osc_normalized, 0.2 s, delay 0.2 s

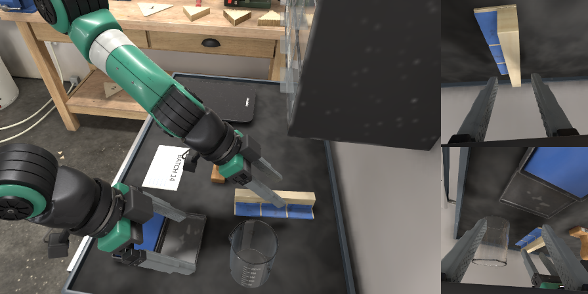R 304 -75 66, 57 24 -79, -38 92 0, 80. L 454 61 51, 70 6 -71, -9 100 0, 48. Camera 394 -286 491, -10 71 -70, 99 15 1

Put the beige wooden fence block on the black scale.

[0.000, 0.000, 0.000, 0.000, 0.000, 0.000, -1.00, -0.004, -0.002, -0.038, 0.000, 0.000, 0.000, 0.03]
